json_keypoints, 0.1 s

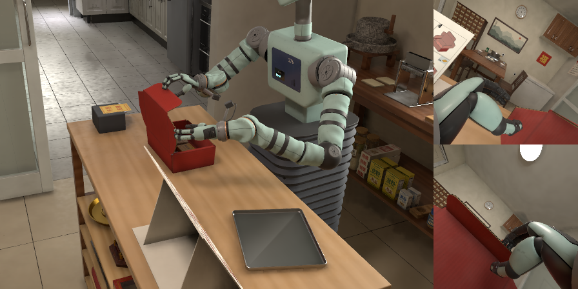R 571 -48 238, 86 -1 -51, 51 -2 86, 33, tips 13 17 104, 17 63 104, 3 62 105. L 624 176 201, 37 -90 -22, -92 -38 2, 40, tips 12 -13 104, 18 -66 105, 4 -66 105. Base. Camera 1242 1450 877, -45 -77 -46, -87 48 5
{"right": {"points": [468.1, -47.2, 299.5, 557.4, -47.7, 215.2, 584.6, -48.6, 260.7], "thumb": [12.8, 17.1, 104.3], "index": [16.9, 63.4, 104.2], "middle": [3.2, 62.1, 105.1]}, "left": {"points": [579.5, 284.9, 226.8, 595.9, 164.9, 201.4, 651.4, 187.8, 200.0], "thumb": [12.3, -13.2, 104.5], "index": [17.9, -65.8, 105.3], "middle": [3.7, -65.8, 105.1]}, "base": [0.0, 0.0, 0.000]}

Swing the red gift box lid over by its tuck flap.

{"right": {"points": [457.9, -80.3, 314.4, 543.0, -70.1, 225.9, 573.5, -75.5, 272.1], "thumb": [12.9, 14.9, 104.2], "index": [17.9, 63.6, 105.1], "middle": [2.7, 62.5, 104.6]}, "left": {"points": [579.1, 284.7, 226.7, 595.7, 164.8, 201.4, 650.9, 187.6, 200.0], "thumb": [12.1, -12.9, 104.5], "index": [17.9, -65.8, 105.2], "middle": [3.7, -66.1, 105.1]}}
